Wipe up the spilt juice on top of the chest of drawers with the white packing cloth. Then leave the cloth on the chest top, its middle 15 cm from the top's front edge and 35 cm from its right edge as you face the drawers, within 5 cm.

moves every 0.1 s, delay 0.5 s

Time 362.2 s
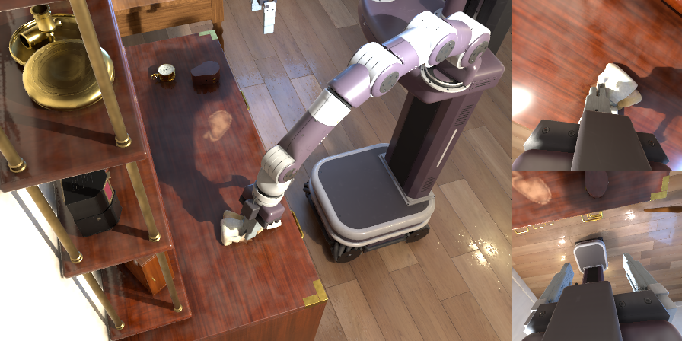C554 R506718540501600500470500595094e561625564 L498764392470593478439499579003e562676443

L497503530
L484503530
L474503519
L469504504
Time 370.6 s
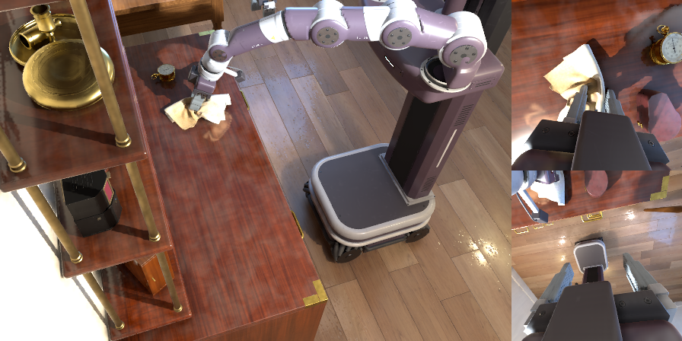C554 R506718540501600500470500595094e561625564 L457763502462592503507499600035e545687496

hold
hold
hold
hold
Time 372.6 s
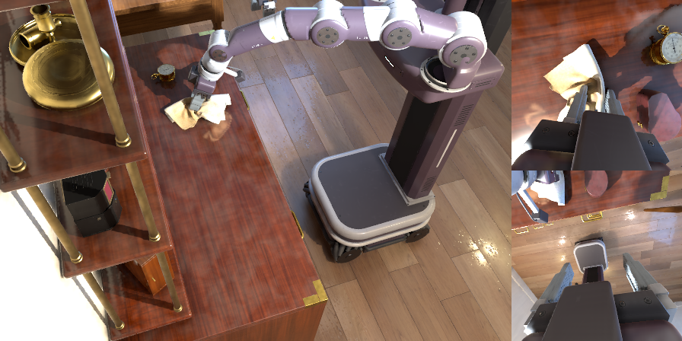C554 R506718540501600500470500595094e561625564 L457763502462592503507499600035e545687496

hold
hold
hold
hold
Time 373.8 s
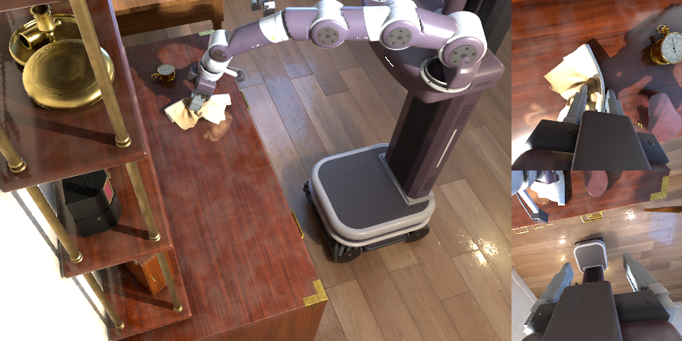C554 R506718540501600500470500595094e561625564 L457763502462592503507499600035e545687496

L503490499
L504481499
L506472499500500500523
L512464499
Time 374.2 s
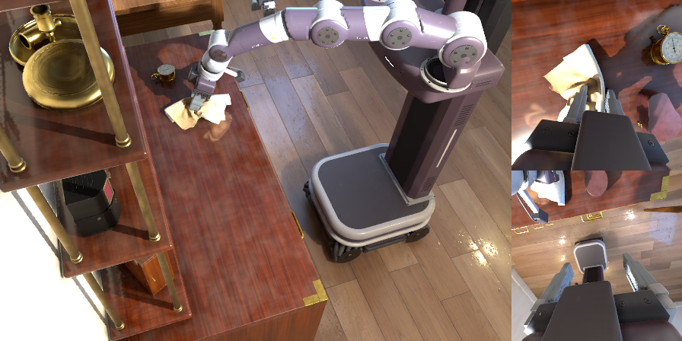C554 R506718540501600500470500595094e561625564 L457763502462592503507499600039e545686496

L518458499500500500522
L527457498
L536460497500500499509
L540467496
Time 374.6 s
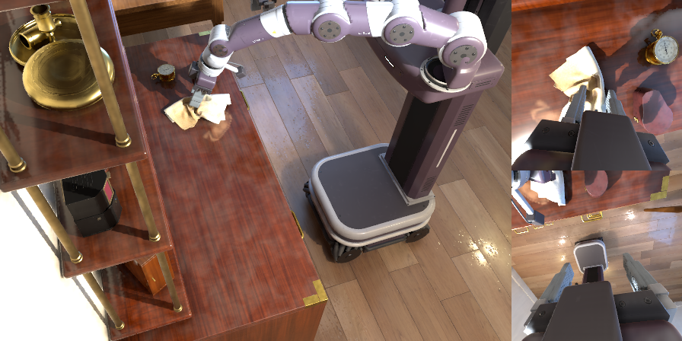C554 R506718540501600500470500595094e561625564 L458757502461592503507499600052e545682496

L541475496
L535482497
L528486498
L517492499
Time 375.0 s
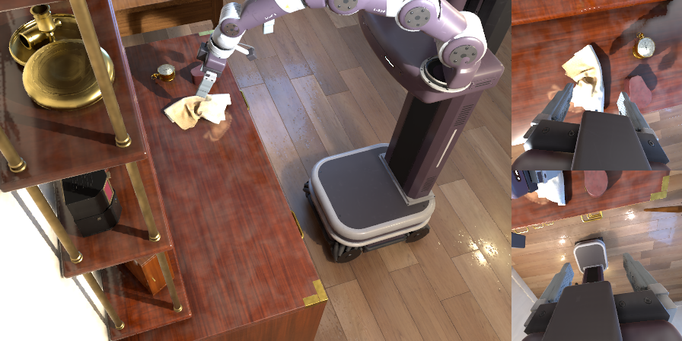C554 R506718540501600500470500595094e561625564 L467740501461592503507499600094e552662496

L507497499
hold
hold
hold
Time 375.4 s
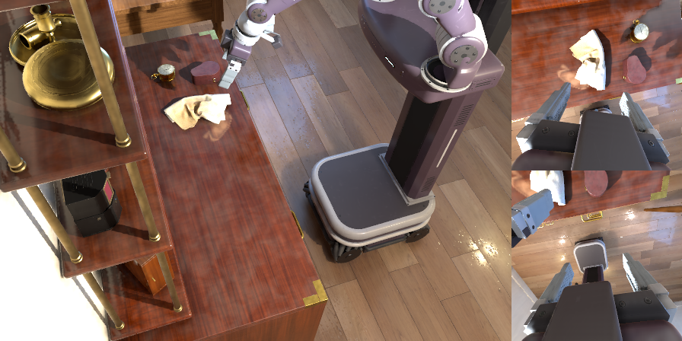C554 R506718540501600500470500595094e560625564 L483730500461592503507499600094e566642494

hold
hold
hold
hold
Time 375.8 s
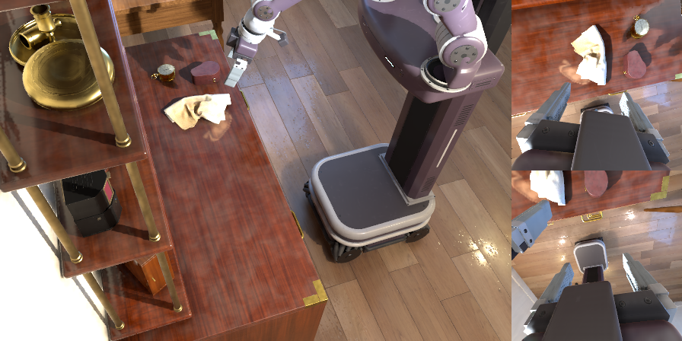C554 R506718540501600501470500595094e560625564 L485729500462592503507499600094e567641494

hold
hold
hold
hold
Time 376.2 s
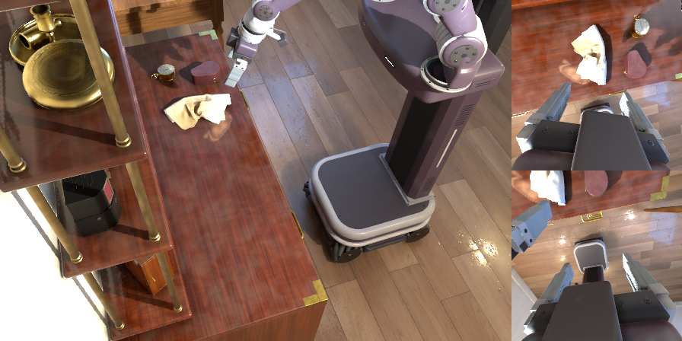C554 R506718540501600501470500595094e560625564 L485729500462592503507499600094e567641494

hold
hold
hold
hold
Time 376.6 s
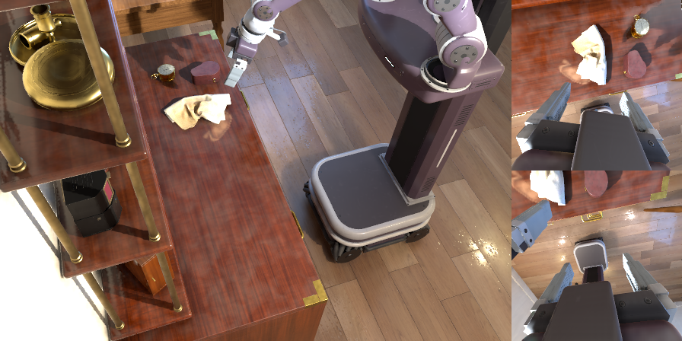C554 R506718540501600501470500595094e560625564 L485729500462592503507499600094e567641494

hold
hold
hold
hold
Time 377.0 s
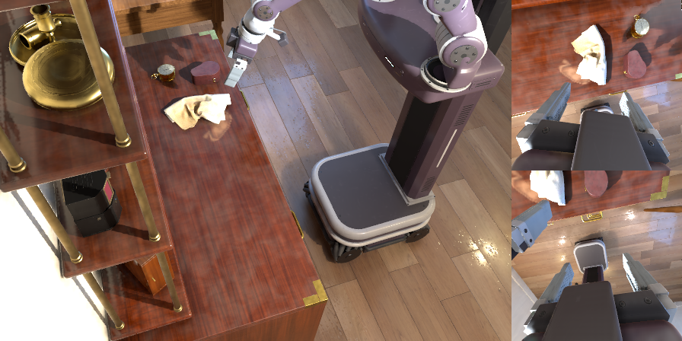C554 R506718540501600501470500595094e560625564 L485729500462592503507499600094e567641494

done
